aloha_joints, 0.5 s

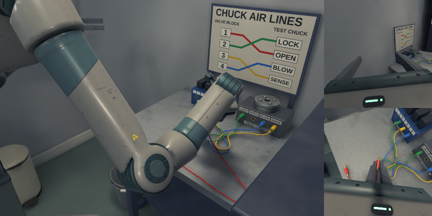R joints 4 34 3 103 60 -85 -48, 538 -358 94, 30 44 -85, 82 -57 0, 14. L joints -3 26 20 123 -102 50 -38, 589 321 365, 84 -54 -7, -54 -84 -2, 128. Torso joints 902. Base. Camera -135 -795 629, 62 61 -50, 69 -72 -2
[-0.060, 0.457, 0.345, 2.152, -1.780, 0.870, -0.656, 1.00, 0.071, 0.594, 0.052, 1.791, 1.041, -1.484, -0.839, 0.11, 0.902, 0.000, 0.000, 0.000]

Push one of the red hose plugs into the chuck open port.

[-0.061, 0.457, 0.345, 2.152, -1.779, 0.870, -0.656, 1.00, 0.160, 0.506, 0.085, 1.708, 0.790, -1.403, -0.523, 0.00, 0.902, 0.000, 0.000, 0.000]
